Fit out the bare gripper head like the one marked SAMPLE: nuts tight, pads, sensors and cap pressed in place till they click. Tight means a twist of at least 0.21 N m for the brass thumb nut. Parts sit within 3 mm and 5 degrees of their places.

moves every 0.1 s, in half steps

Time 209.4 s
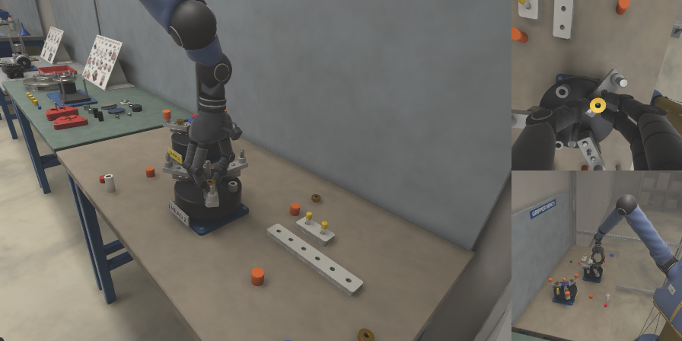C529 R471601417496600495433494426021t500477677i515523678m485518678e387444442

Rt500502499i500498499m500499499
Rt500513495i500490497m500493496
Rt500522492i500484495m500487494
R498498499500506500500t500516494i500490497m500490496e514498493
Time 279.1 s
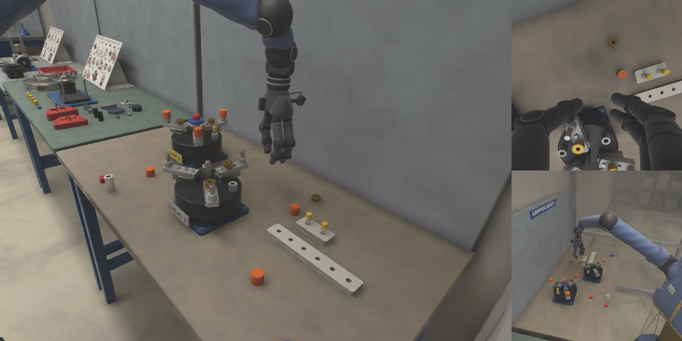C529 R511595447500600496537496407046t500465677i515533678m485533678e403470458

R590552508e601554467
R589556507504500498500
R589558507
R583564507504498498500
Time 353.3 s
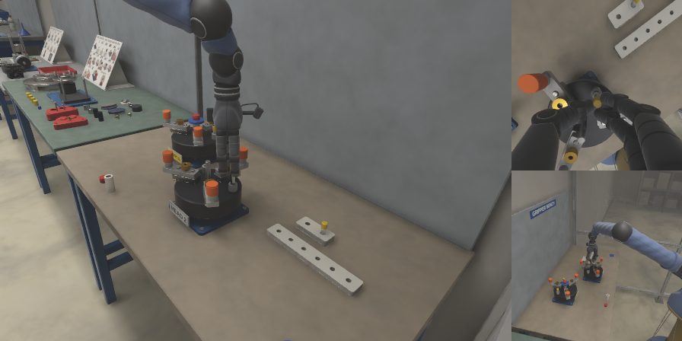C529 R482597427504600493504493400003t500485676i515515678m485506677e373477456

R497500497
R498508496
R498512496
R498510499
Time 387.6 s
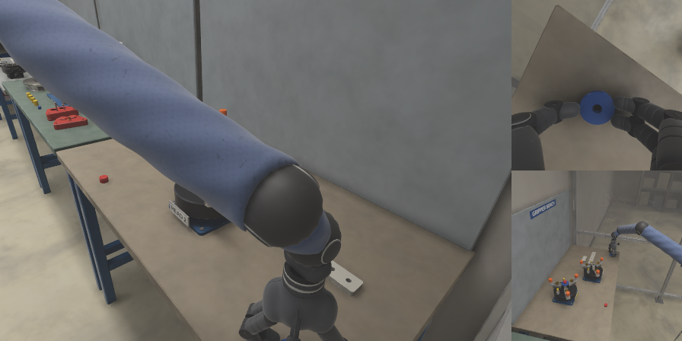C529 R516634327500600500405501530048t500463660i515534660m485533660e411503355

R496462502
R490444515
R484428531
R476424548
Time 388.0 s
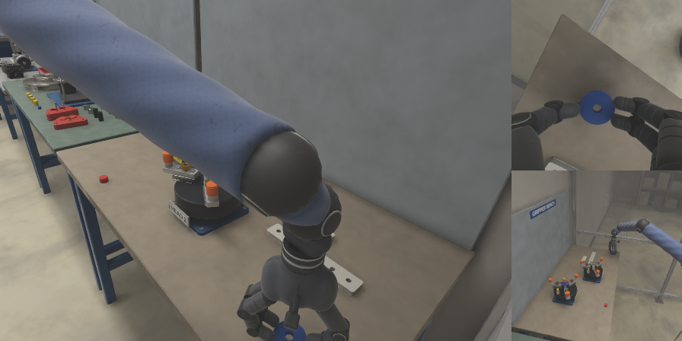C529 R515625329501600500405501530048t500463660i515534660m485533660e408496358

R468428560
R465436570
R462444576
R461452580
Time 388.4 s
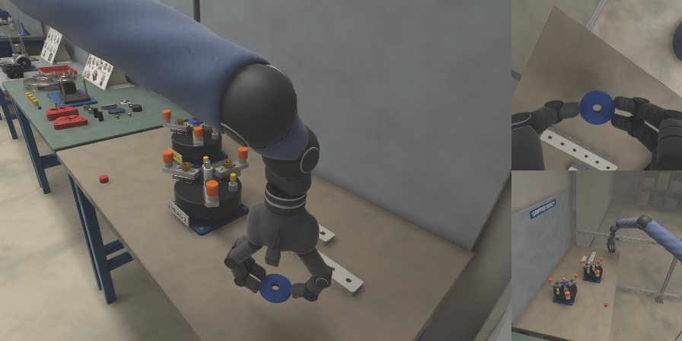C529 R507610345501600500405501530048t500463660i515534660m485533660e399485368

R460454581
R460458581
R459460583
R459464583
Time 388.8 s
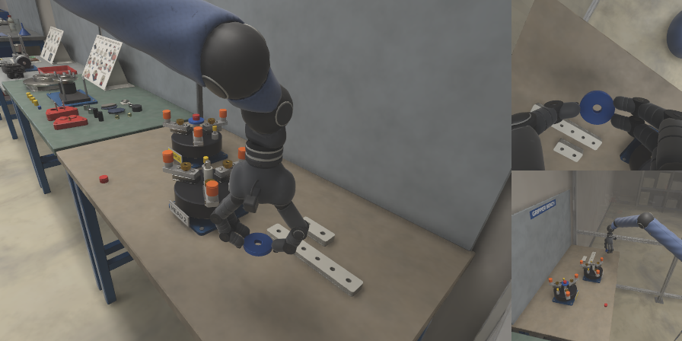C529 R499601362501600500405501530048t500463660i515534660m485533660e390477380

R458466585
R458468585
R456472586
R458474587502500501500
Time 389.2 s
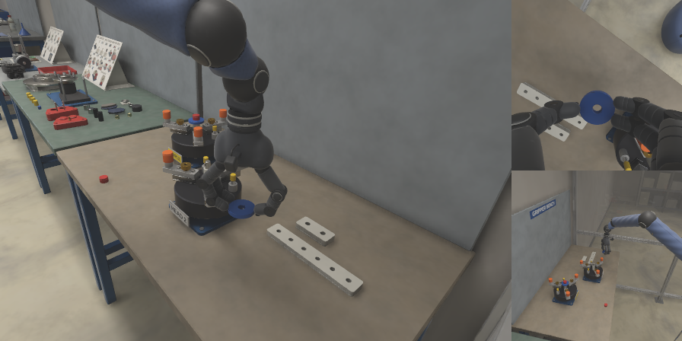C529 R491595381501600500405501530048t500463660i515534660m485533660e380471390

R458476587
R456476586
R455478588
R457482589
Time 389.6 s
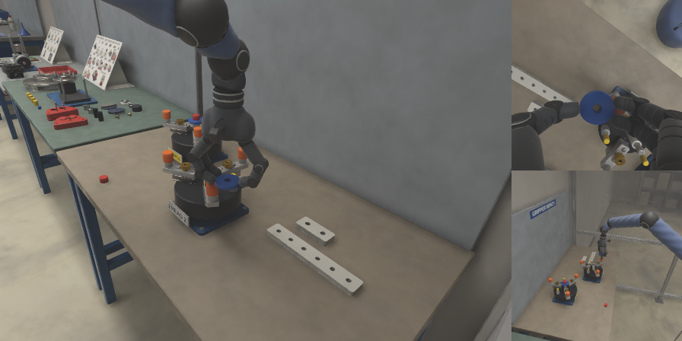C529 R482591400501600500405501531048t500463660i515534660m485533660e371466398

R457486589
R458490587
R457494589
R456500586
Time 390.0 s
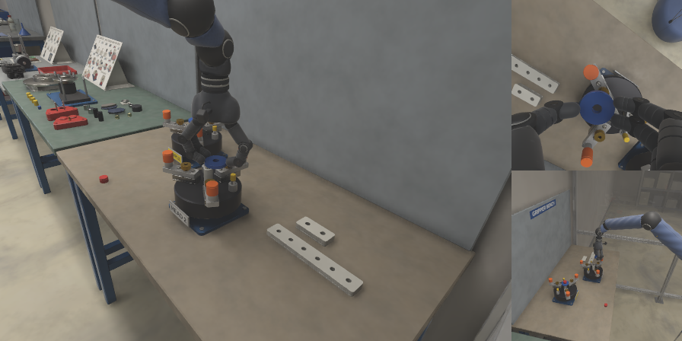C529 R475590417501600500405501530048t500463660i515534660m485533660e363465406

R461508577502498501500
R472518555
R483522530502500501500
R491514511
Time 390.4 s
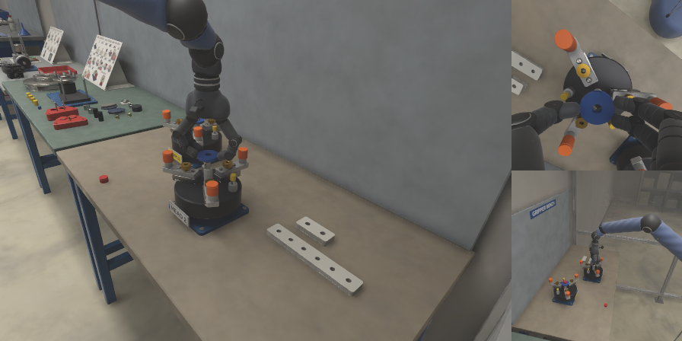C529 R468593431500600500405500530048t500463660i515534660m485533660e360467411

hold
hold
hold
R497504500504500498500
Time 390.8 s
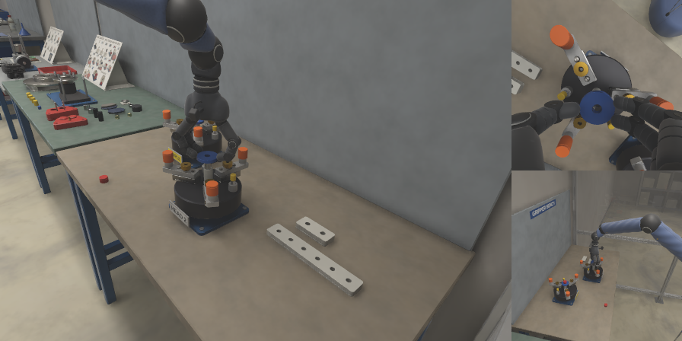C529 R467595432500600500405500530048t500463660i515534660m485533660e360467411

R497514500505500497500
R497518497
R497518497
R497520497501500498500t500504498m500498500
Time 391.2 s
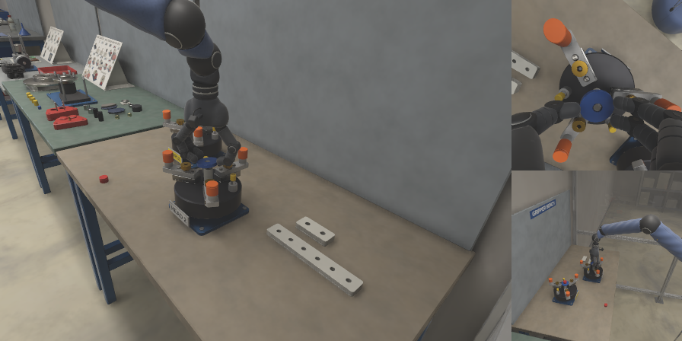C529 R468598433501600503405500530046t500464660i515533660m485532659e360468412

R496520499i500497499
R497520497m500500502
R498518499t500504500m500500502
hold
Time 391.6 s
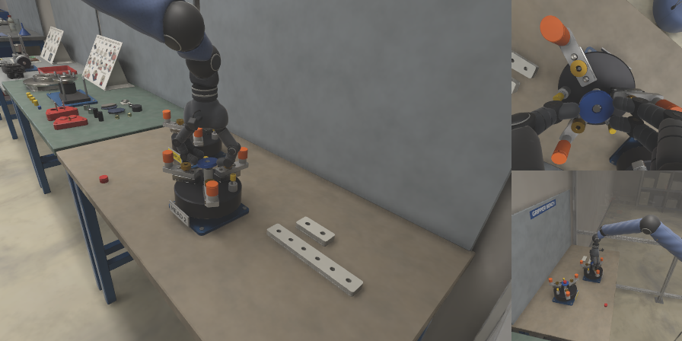C529 R467599433501600504405500530046t500463658i515533659m485530656e361469412

hold
R498508499497500500500
R498500499494500500500
R498496499492500501500
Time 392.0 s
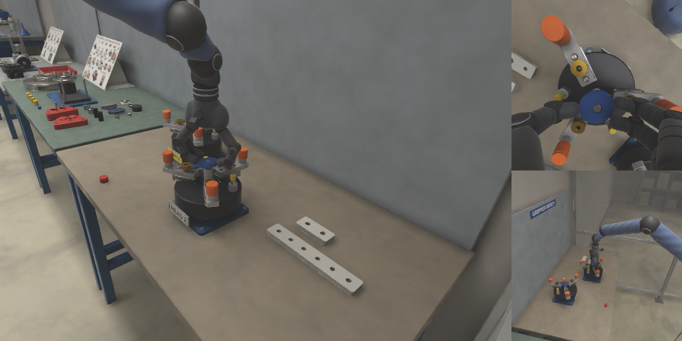C529 R468599433500600502405500530046t500463659i515533659m485531657e361469412

R497494497490500502500
R496498499
R496504499
R496508499
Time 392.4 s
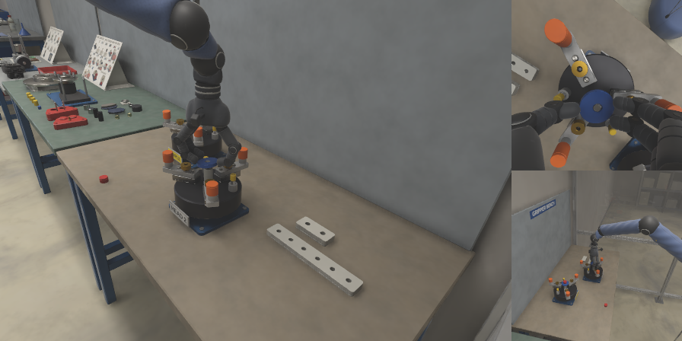C529 R468599433499600498405499530046t500464660i515533660m485531657e361470413

R497512497
R498514499
R498516499
hold
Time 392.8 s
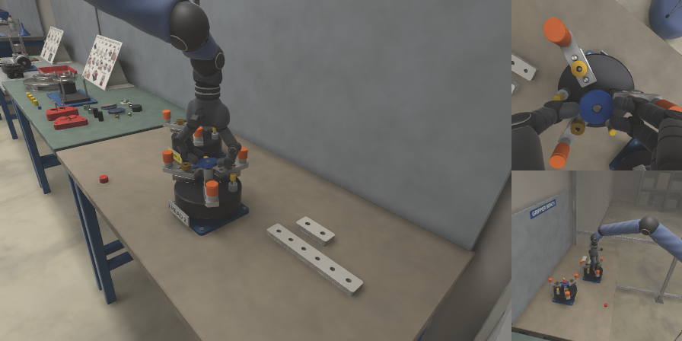C529 R467599433499600499404499530046t500463659i515533659m485530656e362471413

hold
R498508499t500503499i500498500
R497504497t500501500i500499500m500500501
R497502497t500499501i500501500
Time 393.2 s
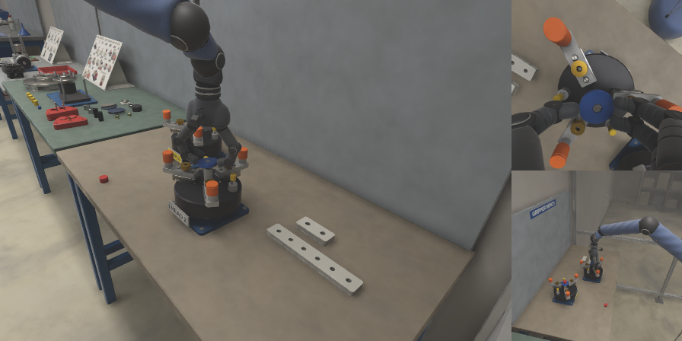C529 R467599433499600499404499530047t500463659i515533659m485530656e362471412

Rt500498504i500502503m500502504
R497500497t500497505i500503505m500502505
Rt500496507i500504507m500502505
R497496497t500497504m500503506
